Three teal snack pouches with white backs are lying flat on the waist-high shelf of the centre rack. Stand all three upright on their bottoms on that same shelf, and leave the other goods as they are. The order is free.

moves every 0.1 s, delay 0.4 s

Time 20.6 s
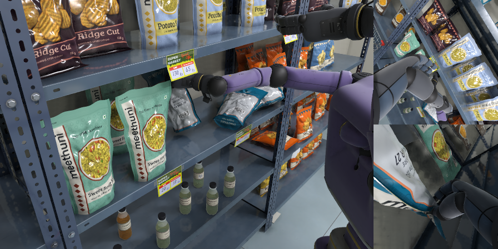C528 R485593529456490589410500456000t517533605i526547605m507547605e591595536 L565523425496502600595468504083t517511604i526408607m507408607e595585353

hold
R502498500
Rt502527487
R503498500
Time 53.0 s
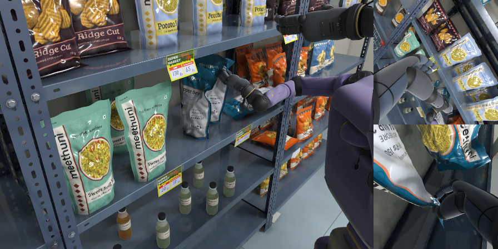C528 R542596557474456586419461456000t514538604i526553607m507553607e630622577 L565523425496502600595468504083t517511604i526408607m507408607e595585353

hold
hold
hold
hold
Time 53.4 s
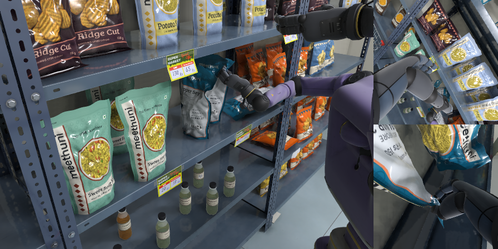C528 R542596557474456586419461456000t513538604i526554607m507554607e630622577 L565523425496502600595468504083t517511604i526408607m507408607e595585353

hold
hold
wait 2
Rm500489495
R502499499t506520490
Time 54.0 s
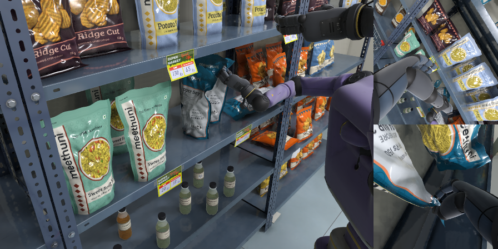C528 R542596557474456586419461456000t512538604i526554607m507554607e630622577 L565523425496502600595468504083t517511604i526408607m507408607e595585353

Rt505509497i500489495m500496498
R502499498t503480505i500512501m500516501
R502498498499501501500t503456503i500529501m500534500
R502498498t501452501i500536500
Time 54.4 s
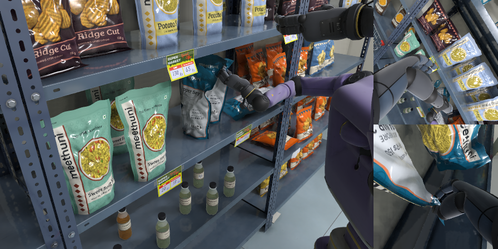C528 R542596557474456586419461456000t514539603i526555607m507555607e630622577 L565523425496502600595468504083t517511604i526408607m507408607e595585353

Rt501461496i500527498m500525499
Rt500482496i500512498m500513498
R502499499t500493498m500505499
R502499498
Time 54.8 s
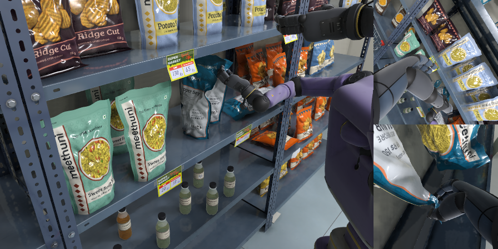C528 R542596557475456586419460457043t516515608i526574609m507574609e630622577 L565523425496502600595468504083t517511604i526408607m507408607e595585353

R502499498499500500500
R502499498
R503499496498500500500
R504499495498501500500
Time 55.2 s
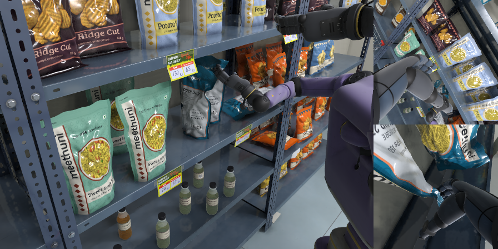C528 R542596557475456586419460457083t517489604i526592607m507592607e630622577 L565523425496502600595468504083t517511604i526408607m507408607e595585353

R505498492497501501500
R507499489495501501500
R510499485492502502500e488506490
R513500480489503502500e483509486
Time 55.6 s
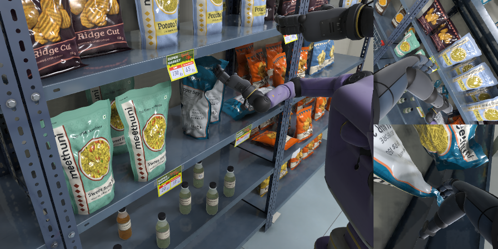C528 R543597556475458588419459458083t517489604i526592607m507592607e629623576 L565523425496502600595468504083t517511604i526408607m507408607e595585353

R519502477483504504500e480514480
R525505478477505506500e480522474
R527507485475506508500e486532470
R526510493474505509500e494539468
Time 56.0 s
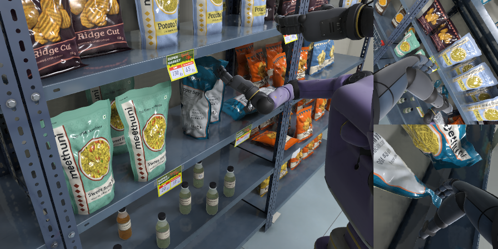C528 R546597551479466592419454464083t517489604i526592607m507592607e626625574 L565523425496502600595468504083t517511604i526408607m507408607e595585353

R523511502474505510500e501541468
R522512508474505510500e506539467
R519513512474505511500e509538466
R517513516474505512500e511535463
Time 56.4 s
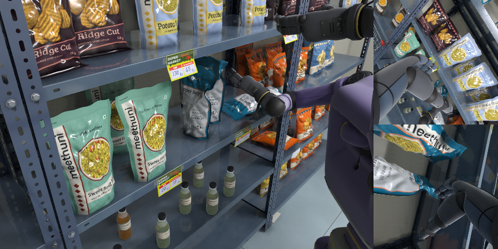C528 R556602543487498599422438489083t517489604i526592607m507592607e619634564 L565523425496502600595468504083t517511604i526408607m507408607e594585353

R515514520475505511500e512533461
R513514523475505511500e511528459
R510516526475505511500e507519467
R508517528475506511500e503509481
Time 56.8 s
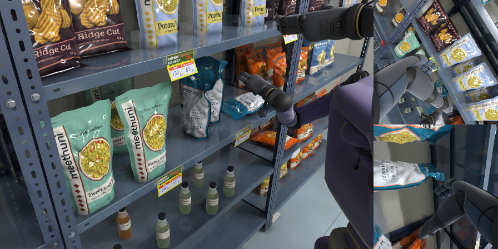C528 R565609547491536593434428521083t517489604i526592607m507592607e621651550 L565523425496502600595468504083t517511604i526408607m507408607e594585353

R504518531475506510500e499503490
R501518532474506508500e495499492
R496519534474507506500
R492520535475508505500
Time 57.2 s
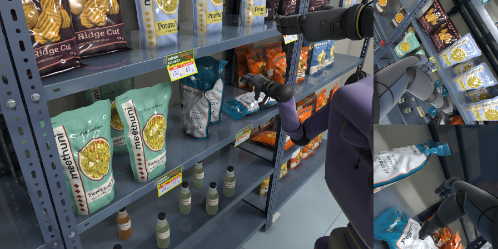C528 R570618557489567574448433553083t517489604i526592607m507592607e626663534 L565523424496502600595468504083t517511604i526408607m507408607e595585353

R494514524483505503500
R498505509493502501500
R501499501
hold
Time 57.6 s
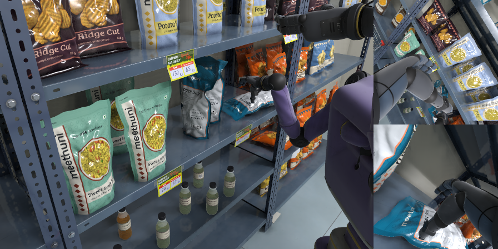C528 R569628571487589544462454581083t517489604i526592607m507592607e624663530 L565523425496502600595468504083t517511604i526408607m507408607e595585353

hold
R501498500
hold
R501497501
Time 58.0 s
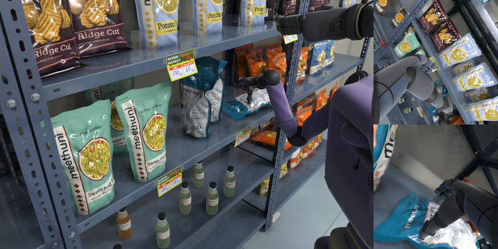C528 R568631575487593534466463587083t517489604i526592607m507592607e621661529 L565523425496502600595468504083t517511604i526408607m507408607e595585353

hold
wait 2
R506509500500497500500
R511519500500494500500
R510524500
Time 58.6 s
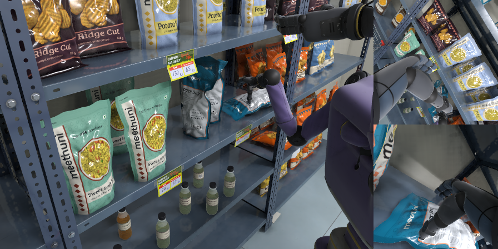C528 R568631575487593535466463586083t517489604i526592607m507592607e621661530 L565523425496502600595468504083t517511604i526408607m507408607e595585353

R505526500e523514495
R501527499e525512501
R500525499500499500500e524510507
R501515500e515505506
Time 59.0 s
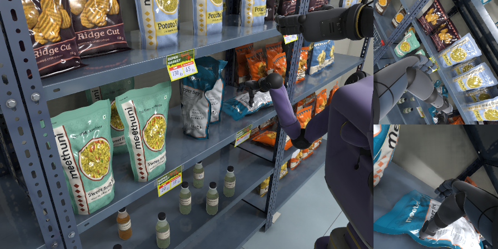C528 R571636575485593534461463584083t517489604i526592607m507592607e626664529 L565523425496502600595468504083t517511604i526408607m507408607e595585353

hold
hold
hold
hold
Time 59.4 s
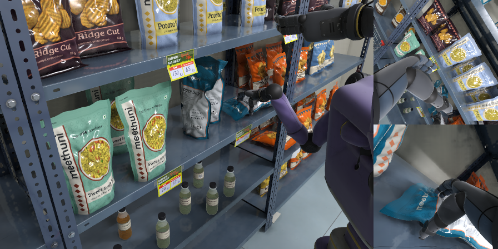C528 R571648575485593534461463584083t517489604i526592607m507592607e636670529 L565523425496502600595468504083t517511604i526408607m507408607e595585353

hold
R501499500t500505502i500495500m500495500
R500499501
hold
R501499501t500507501i500496500m500496500
Ri500496500m500496500
Ri500496500m500496500
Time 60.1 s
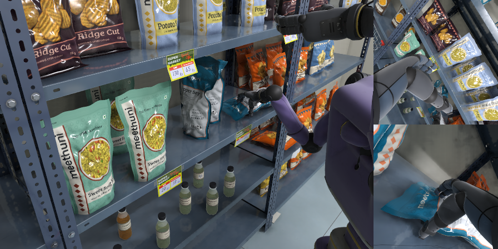C528 R571648575485593534461463584083t517490605i526590607m507590607e638670530 L565523425496502600595468504083t517511604i526408607m507408607e595585353

R501499500t499504500i500496500m500496500
Ri500495500m500495500
R501500501t500503500
Rt500503500i500495500m500495500
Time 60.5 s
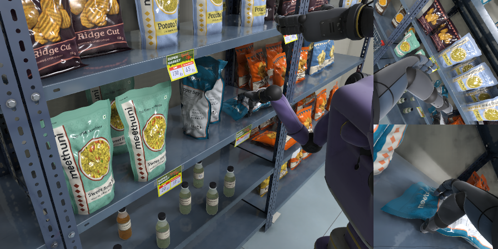C528 R571648576485593534461463584071t517498606i526585607m507585607e638670530 L565523425496502600595468504083t517511604i526408607m507408607e595585353

Rt500503500i500495500m500495500
Rt500504500i500495500m500495500
R500499500i500495500m500495500
Rt500504500i500495500m500495500
R501500500t499504500i500495500m500495500
Ri500495500m500495500
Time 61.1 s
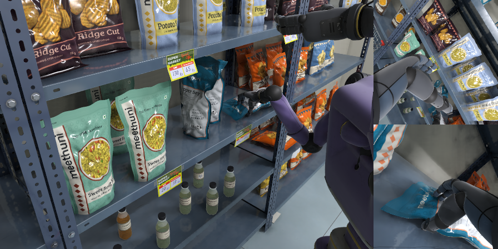C528 R571649576485593534461462584063t517501606i526579607m507579607e638670530 L565523425496502600595468504083t517511604i526408607m507408607e595585353

Rt499504500i500495500m500495500
Rt500504500i500495500m500495500
Rt500504500i500495500m500495500
Rt500504500i500495500m500495500
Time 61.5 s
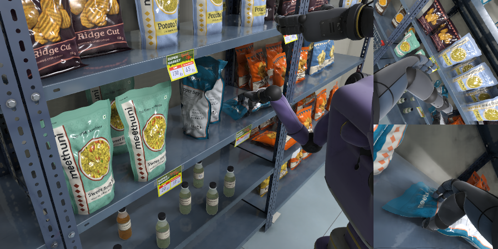C528 R570649576485593534461462584055t517504606i526574607m507574607e638670530 L565523425496502600595468504083t517511604i526408607m507408607e595585353

R501499501t500504500i500495500m500495500
Rt500504500i500495500m500495500
Rt499505500i500495500m500495500
Ri500494500m500494500
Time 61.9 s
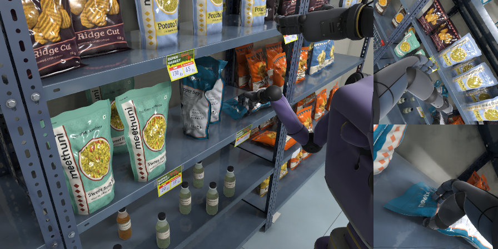C528 R571649576485593534461462584047t517506606i526569607m507569607e638670530 L565523425496502600595468504083t517511604i526408607m507408607e595585353

Rt499505500i500494500m500494500
Rt500505500i500494500m500494500
Rt500505500i500494500m500494500
Rt500506500i500494500m500494500
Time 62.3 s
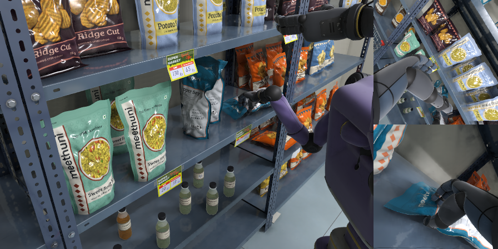C528 R571649576485593534461463584040t517509606i526564607m507564607e638670530 L565523425496502600595468504083t517511604i526408607m507408607e595585353

Rt500506499i500494499m500493499
Rt500506499i500493499m500493499
Rt500506499i500493499m500493499
Rt500506500m500499499
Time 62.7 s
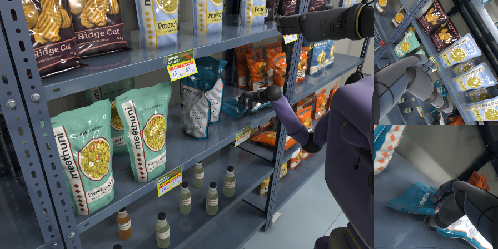C528 R571649576485593534461462584031t517512606i526559607m507559607e638670530 L565523425496502600595468504083t517511604i526408607m507408607e595585353

Ri500494499
R500494500499500502500t500506500i500494499
R500488501498500505500t500507500
R498481504496501508500t500508500
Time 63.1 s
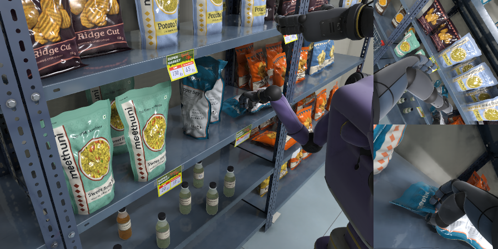C528 R571649576485593534461462584021t517516605i526553607m507553607e638670530 L565523425496502600595468504083t517511604i526408607m507408607e595585353

R496476508495501510500t500507500
R494471511494500512500t500507500m500502500
R492467514494500515500t499507500i500499500
R492465515493501516500t499506500i500500501
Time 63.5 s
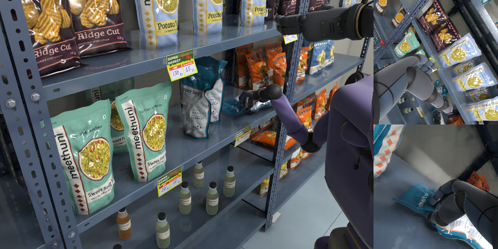C528 R570647576482593533462462584016t517520606i526552607m507552607e637670530 L565523425496502600595468504083t517511604i526408607m507408607e595585353

R492465514493501516500t500506499i500501500e477484507
R493465513493501517500t500506500i500499500e479484507
R493466513493500517500t500503499i500498499m500498499
R494467512493500517500t501512495i500490496m500494498
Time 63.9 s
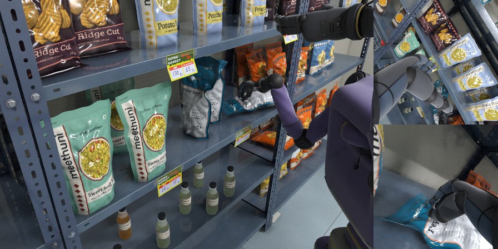C528 R566635581465590525470464588007t517528606i526550606m507551606e628665531 L565523425496502600595468504083t517511604i526408607m507408607e595585353

R494469512493501517500t500502500i500495500m500495500
R494471511493501517500i500497501m500497501
R494472510494500517500i500497501m500497501
R495474510494500517500t500501500i500499500m500499500
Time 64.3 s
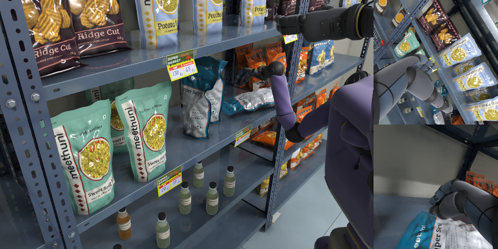C528 R562620587443581516479467592002t517534606i526552607m507552607e619658534 L565523425496502600595468504083t517511604i526408607m507408607e594585353

R496476509494501517500t501513495i500491496m500495498
R496478509493501518500t502521490i500487492m500493496
R496479508493501518500t501513495i500492496m500496498
R496481507494500517500t500503499i500497499m500499500e496495498
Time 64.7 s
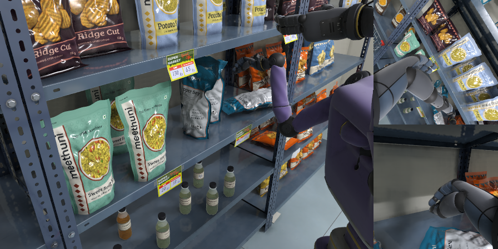C528 R558608591425565509488473595000t517536606i526547607m507547607e611651534 L565523425496502600595468504083t517511604i526408607m507408607e594585353

R496484507494500517500t500501500i500499500m500501500e502501503
R497486507494501517500t500501499e505504504
R497488505494501517500t500501499i500499499e506506502
R497490504494500517500e503505497
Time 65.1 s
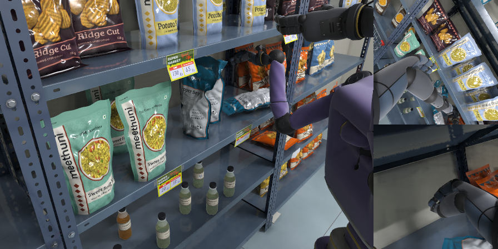C528 R555598595410544505495480598000t517539604i526545606m507545606e606647532 L565523425496502600595468504083t517511604i526408607m507408607e594585353

R497493505494500518500e502505494
R497495504494500518500e505508494
R498498503494500517500e507510496
R499502502496500512500e509510498
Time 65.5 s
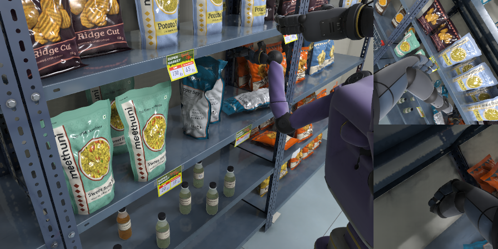C528 R553591598402520503501489599000t517538605i526546606m507546606e608648533 L565523425496502600595468504083t517511604i526408607m507408607e595585353

R500506500e509509501
R501504499e507506502
R501501499500500500500
Rt500503500i500498500m500499500
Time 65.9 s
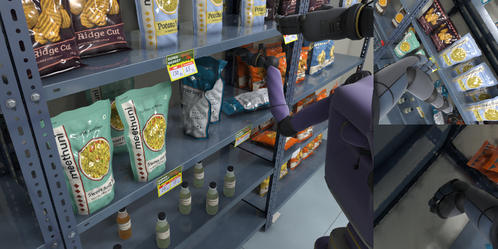C528 R551589601400494503503498600000t517537605i526546606m507546606e610651531 L565523425496502600595468504083t517511604i526408607m507408607e595585353

hold
hold
R502499500i500498499
R502504497501501498500t500501499i500499499m500500499e505505500
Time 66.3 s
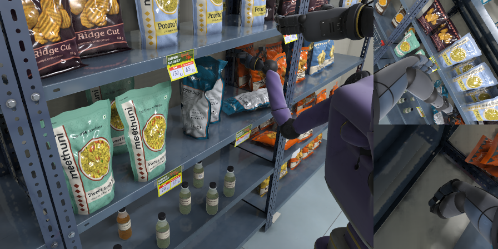C528 R551591601401490503503500600000t517537605i526546606m507546606e613654532 L565523425496502600595468504083t517511604i526408607m507408607e595585353

R501519487504503492500t500492501i500507501m500507501e518516500
R500533479507504486500t500481501i500514501m500519501e530525501
R502538476509505481500t501477501i500523500m500522500e530523498
R505535477510505479500t500478499i500519499e519516488
R507530479510505478500m500511499
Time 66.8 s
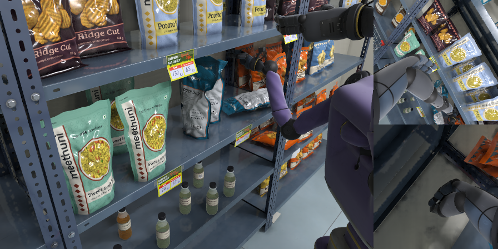C528 R551593600400492504504498600000t517538605i526546606m507546606e614654532 L565523425496502600595468504083t517511604i526408607m507408607e595585353

R507525481510505477500
R508520484510504476500t500496500
R509517486509503476500
R509514488508502476500
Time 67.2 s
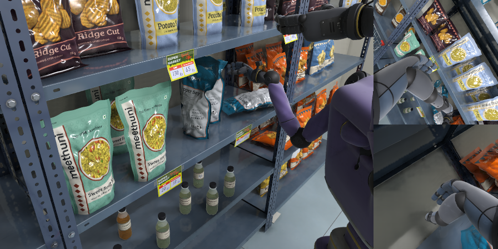C528 R552610590403520512509483598037t517515606i526568607m507568607e625664530 L565523425496502600595468504083t517511604i526408607m507408607e595585353

R509513488508501475500
R509512489508501475500e501496514
R509511490507500475500
R508511490506499475500
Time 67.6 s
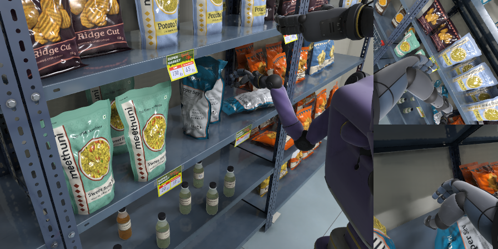C528 R556620584417551522505467594046t517509606i526571606m507571606e629667528 L565523425496502600595468504083t517511604i526408607m507408607e594585353

R507510490505498475500
R506510491504497475500
R505511491503496475500
R504513490502495475500
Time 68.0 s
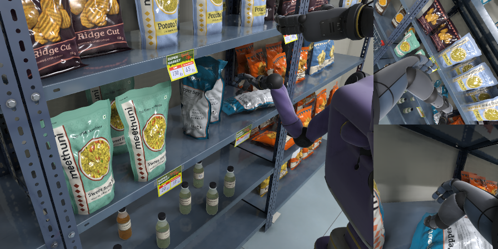C528 R560626579441576529490458590046t517509606i526571606m507571606e630665534 L565523425496502600595468504083t517511604i526408607m507408607e595585353

R503511491502495478500e489494498
R502505495501497487500e491498493
hold
hold
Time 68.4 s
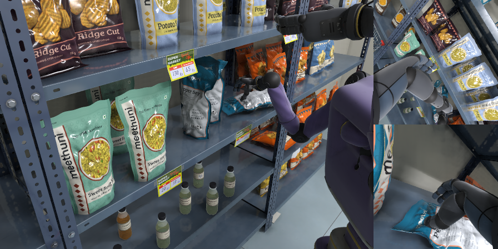C528 R563632575472591531469461587046t517509606i526571606m507571606e627662538 L565523425496502600595468504083t517511604i526408607m507408607e595585353

R502499500
hold
R501503500
R500515501
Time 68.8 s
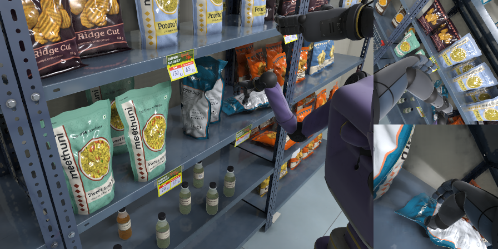C528 R563634573486594531460466585046t517509606i526571606m507571606e624661537 L565523425496502600595468504083t517511604i526408607m507408607e595585353

R499525502
R499528503
R499525503499499501500
R499519503
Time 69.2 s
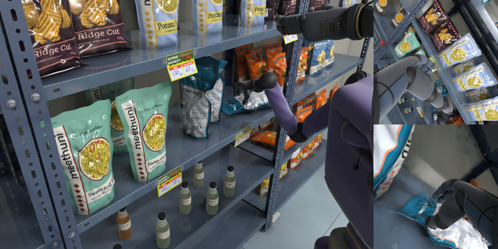C528 R563636573486594531460466585046t517509606i526571606m507571606e625661537 L565523425496502600595468504083t517511604i526408607m507408607e595585353

R499513503500500500500
hold
R501500500
hold
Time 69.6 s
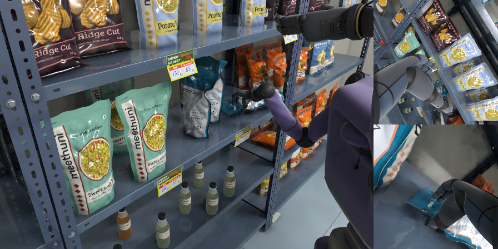C528 R563648574485594530460466585046t517509606i526571606m507571606e632666535 L565523425496502600595468504083t517511604i526408607m507408607e594585353

hold
hold
R501499500
hold
R501499499
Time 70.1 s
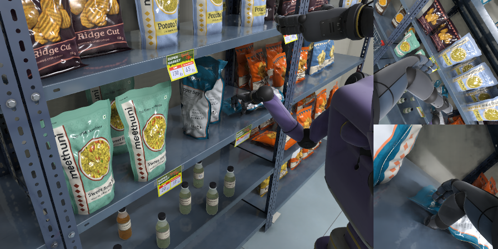C528 R562650575486594531460466585046t517509606i526571606m507571606e634667534 L565523425496502600595468504083t517511604i526408607m507408607e594585353

R501499499
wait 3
R501499501t500506500i500495500m500495500
R500500502
Ri500495500m500495500
R500499501t500504500i500495500m500495500
R500499502t500504500i500495500m500495500
R500500502i500495500m500495500
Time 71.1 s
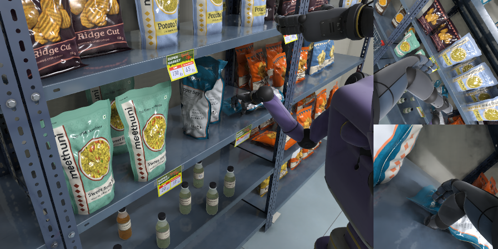C528 R562651575485594531460466585045t517510606i526570607m507570607e634667534 L565523425496502600595468504083t517511604i526408607m507408607e594585353

R501500502t500504500i500495500m500495500
R501500501t500504500i500495500m500495500
R500499501t500504500i500495500m500495500
R500500502t500505500i500495500m500495500
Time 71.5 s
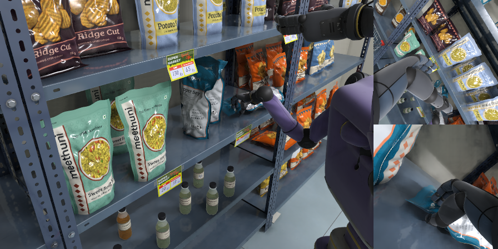C528 R562651576485594531460466585032t517516606i526564607m507564607e634667534 L565523425496502600595468504083t517511604i526408607m507408607e594585353

R500500502t500505500i500495500m500495500
R500500502t500505500i500495500m500495500
R500499502t500505500i500495500m500495500
R500499502t499506500i500495500m500495500
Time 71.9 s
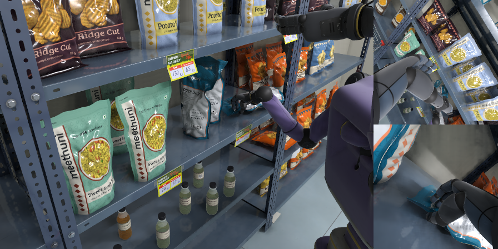C528 R562651577486594531460466585023t517519606i526558607m507558607e634667534 L565523425496502600595468504083t517511604i526408607m507408607e594585353

R500500502t499506500i500494500m500494500
Rt500507500i500494500m500494500
Rt500508499i500494499m500494499
R501500500t500508499i500493499m500493499
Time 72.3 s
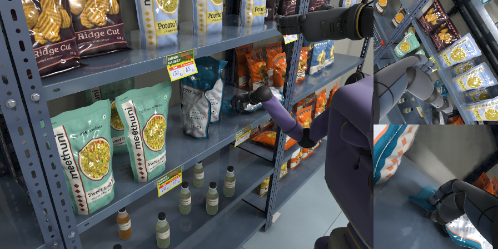C528 R561652578485594531460466585014t517523606i526553607m507553607e634667535 L565523425496502600595468504083t517511604i526408607m507408607e594585353

Rt500509499i500493499m500498499
Rt501506499
Rt501510497i500494497m500496498
Rt502520492i500487493m500491496
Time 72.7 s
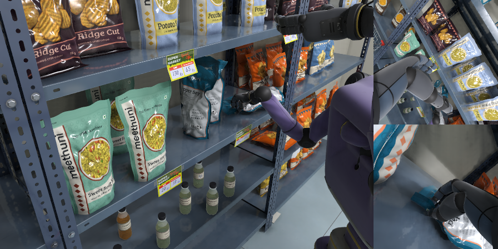C528 R561652578485594531460466585004t516528607i526548607m507548607e634667535 L565523425496502600595468504083t517511604i526408607m507408607e594585353

Rt503529487i500480489m500488494
Rt503531485i500480488m500487494
hold
hold
